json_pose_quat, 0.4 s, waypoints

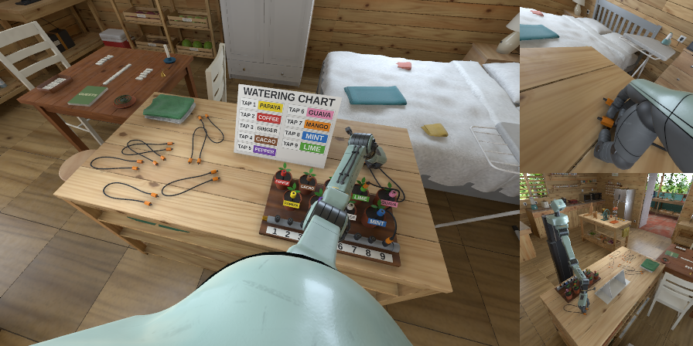R 816 -286 818, 22 7 -97, 40 -92 3, 12, tips 22 34 128, 23 78 131, 8 52 89, -13 48 80. Base. Camera 102 18 1548, 59 15 -79, 25 -97 0
{"arm": {"position": [0.816, -0.286, 0.818], "rotation": [0.010, -0.972, -0.204, -0.114], "gripper": 0.012, "thumb": [0.022, 0.034, 0.128], "index": [0.023, 0.078, 0.131], "middle": [0.008, 0.052, 0.089], "ring": [-0.013, 0.048, 0.080]}, "base": [0.000, 0.000, 0.000]}

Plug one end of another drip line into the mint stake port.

{"arm": {"position": [0.816, -0.286, 0.817], "gripper": 0.005, "thumb": [0.022, 0.039, 0.128], "index": [0.024, 0.074, 0.131], "ring": [-0.013, 0.049, 0.079]}}
